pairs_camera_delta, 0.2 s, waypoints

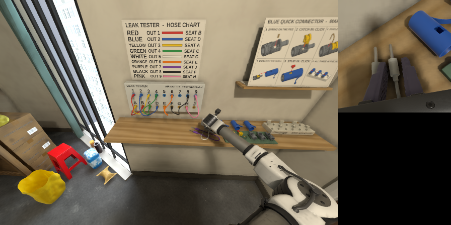R 289 92 779, 34 20 92, 89 25 -38, 23. Base. Camera 1365, 0 -84 -54

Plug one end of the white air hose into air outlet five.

position x=+0 y=-1 z=-1 rotation rx=+0.1 ry=+0.0 rz=+0.0 grip=-23 | base forward=+0 left=+0 turn_left=+0.0
